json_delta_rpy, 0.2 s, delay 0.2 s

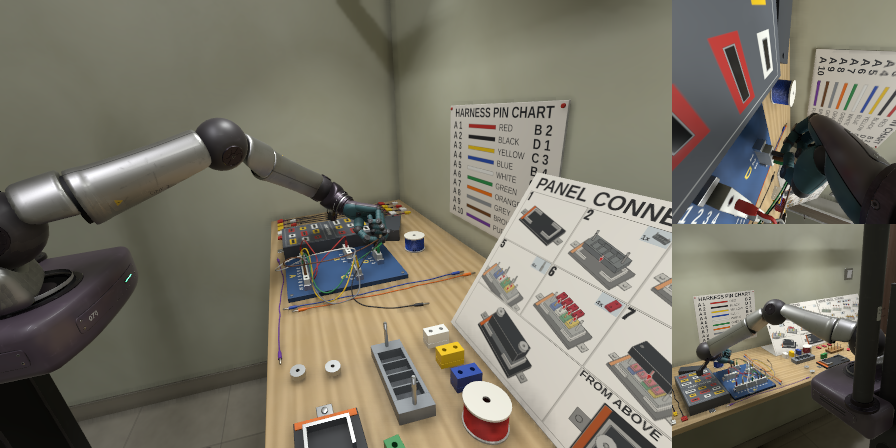R 684 231 53, 0 -79 -62, 100 0 1, 0, tips 12 43 103, 20 50 107, 6 45 64, -10 43 57, -21 42 51. Base. Camera 482 -495 405, 13 93 -35, 98 -18 -12

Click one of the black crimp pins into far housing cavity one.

{"arm": {"middle": {"middle_x": 0.0, "middle_y": -0.1, "middle_z": -0.9}}}
